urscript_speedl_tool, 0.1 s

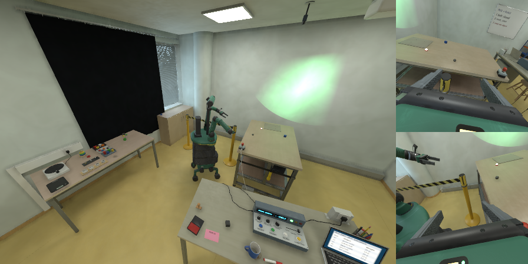R 537 1018 1881, 28 48 83, 94 3 -34, 110. L 576 982 2482, 78 39 -50, -53 -1 -85, 110. Base. Camera 1377, 0 47 88, 100 0 0

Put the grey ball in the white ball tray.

speedl(in_tool([-0.003, 0.004, 0.002, -0.01, 0.00, 0.00]), a=5) # right
rq_move(0) # right
speedl(in_tool([-0.004, 0.000, 0.006, -0.01, 0.00, -0.01]), a=5) # left
rq_move(0) # left
set_base([0.000, 0.000, 0.00])
